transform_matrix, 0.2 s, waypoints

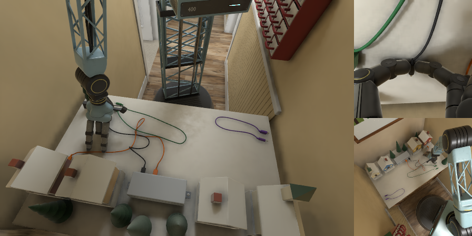R 477 -531 5, 6 -17 -98, 95 -31 11, 5, tips 0 -16 157, 30 116 164, 0 12 160, -30 115 164. Base. Camera 923 -321 676, -52 15 -84, 24 97 2
matrix: 0.321 0.945 0.057 0.477 0.937 -0.308 -0.168 -0.531 -0.142 0.107 -0.984 0.005; gripper: 0.005; thumb: 0.000 -0.016 0.157; index: 0.030 0.116 0.164; middle: 0.000 0.012 0.160; ring: -0.030 0.115 0.164
base: 0.000 0.000 0.000

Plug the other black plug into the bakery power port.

matrix: 0.320 0.946 0.058 0.477 0.938 -0.308 -0.162 -0.531 -0.136 0.106 -0.985 0.011; gripper: 0.000; thumb: 0.000 -0.014 0.156; index: 0.030 0.115 0.164; middle: 0.000 0.007 0.157; ring: -0.030 0.116 0.164
